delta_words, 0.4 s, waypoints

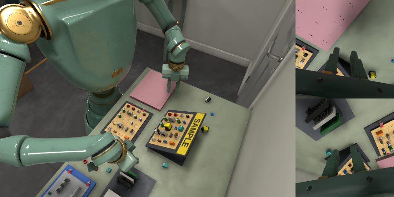R -46 677 274, 31 91 26, -64 -1 77, 26. L 124 694 600, -2 98 -22, 100 0 -9, 25. Base. Camera 1585, 1 79 62, 100 -1 0

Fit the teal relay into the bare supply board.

R right 71 down 30 near 11 ccw 19 L right 75 down 14 away 4 tipaway 5 cw 18 tipright 2 B500500500
